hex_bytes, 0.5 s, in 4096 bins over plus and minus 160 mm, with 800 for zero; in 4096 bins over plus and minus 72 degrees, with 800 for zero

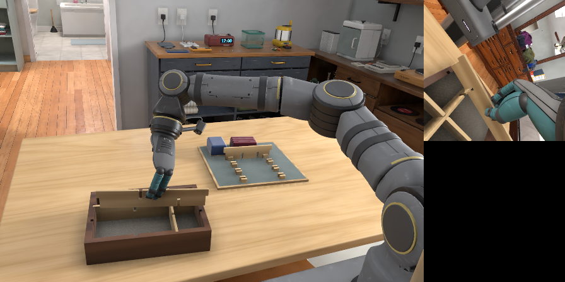R -90 401 583, -31 95 -6, 14 -1 -99, 0, tips 13 33 104, 18 46 105, 3 46 105. Base. Camera 503, 3 43 90, 100 -6 0

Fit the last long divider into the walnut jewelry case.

7DC82F86A7DE8027ACFFF800800800800800800800800800800800800
